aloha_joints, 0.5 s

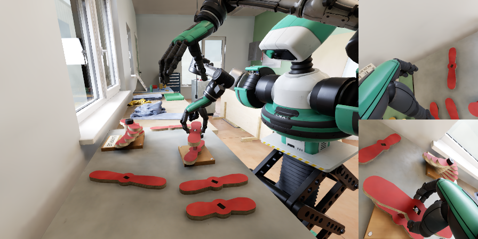R joints 136 52 -110 139 76 -96 115, 414 -161 119, -2 -1 -100, 85 -53 -1, 44, tips 14 16 124, 24 74 125, 6 76 125, -11 43 56, -22 42 51. L joints 132 20 -80 88 -98 97 -113, 524 -10 332, 0 0 -100, -100 0 0, 96, tips 15 12 123, 21 -106 124, 4 -106 125, -13 -107 122, -28 -104 102. Torso joints 170. Base. Camera 722 424 362, -36 -89 -29, -92 39 -2
[2.303, 0.348, -1.391, 1.535, -1.703, 1.699, -1.974, 1.00, 0.015, 0.012, 0.123, 0.021, -0.106, 0.124, 0.004, -0.106, 0.125, -0.013, -0.107, 0.122, -0.028, -0.104, 0.102, 2.374, 0.907, -1.915, 2.424, 1.330, -1.678, 1.999, 0.46, 0.014, 0.016, 0.124, 0.024, 0.074, 0.125, 0.006, 0.076, 0.125, -0.011, 0.043, 0.056, -0.022, 0.042, 0.051, 0.170, 0.000, 0.000, 0.000]

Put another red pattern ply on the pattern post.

[2.304, 0.348, -1.390, 1.536, -1.703, 1.699, -1.974, 1.00, 0.015, 0.012, 0.123, 0.021, -0.106, 0.124, 0.004, -0.106, 0.125, -0.013, -0.107, 0.122, -0.028, -0.104, 0.102, 2.303, 0.888, -2.011, 2.448, 1.197, -1.625, 2.078, 0.31, 0.015, 0.037, 0.120, 0.023, 0.064, 0.123, 0.006, 0.064, 0.122, -0.011, 0.043, 0.056, -0.022, 0.042, 0.051, 0.170, 0.000, 0.000, 0.000]
